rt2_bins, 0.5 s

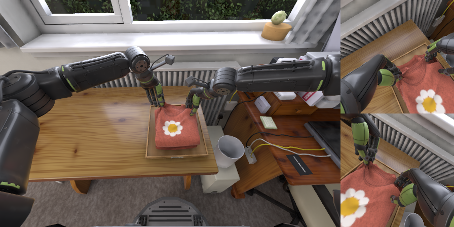R 501 -90 84, -17 24 -96, 98 15 -13, 35, tips 15 21 125, 21 71 126, 4 72 126, -13 72 122, -28 74 109. L 520 37 103, -40 -26 -88, -91 2 41, 0, tips 16 -43 124, 21 -53 127, 4 -49 126, -13 -47 122, -28 -49 109. Base. Head 0 49. Camera 101 -1 514, 66 0 -75, 0 -100 0

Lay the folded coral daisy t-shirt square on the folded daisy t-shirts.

0 134 128 127 128 128 128 216 128 134 128 128 119 128 128 121 128 128 122 128 128 122 128 128 128 128 128 128 128 255 128 128 128 128 128 128 128 128 128 128 128 128 128 128 128 128 128 128 128 128
